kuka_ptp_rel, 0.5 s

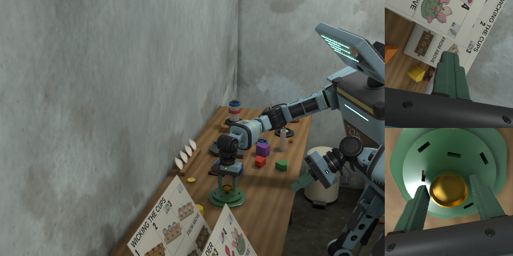R joints 83 19 -69 58 -116 88 -19, 604 -172 55, 0 1 -100, 81 -59 -1, 53. L joints 92 75 -63 127 -128 64 -37, 531 333 341, 82 -8 -57, 57 -4 82, 0. Torso joints 471. Base. Camera 1086 1482 1096, -18 -90 -40, -98 21 -2

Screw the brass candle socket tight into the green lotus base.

R: PTP_REL {A1 2.25, A2 0.43, A3 -5.06, A4 -0.56, A5 4.12, A6 -2.20, A7 -57.91}
L: PTP_REL {A1 -0.08, A2 -0.02, A3 -0.06, A4 -0.01, A5 -0.07, A6 -0.04, A7 0.03}
